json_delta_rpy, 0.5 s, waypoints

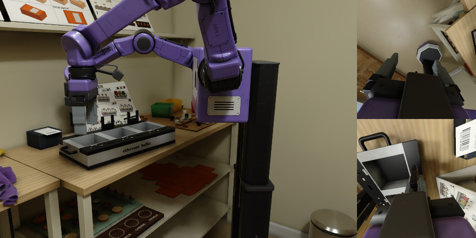R 640 -190 145, -1 0 -100, 71 -70 0, 11. L 440 340 270, 0 0 -100, 0 -100 0, 94. Base. Camera 209 1099 472, -2 -97 -24, -100 2 1

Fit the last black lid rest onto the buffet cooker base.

{"right": {"position": {"x": 1.4, "y": 0.3, "z": -5.8}, "grip": 0.00}, "left": {"position": {"x": 0.3, "y": 0.0, "z": -0.2}}}
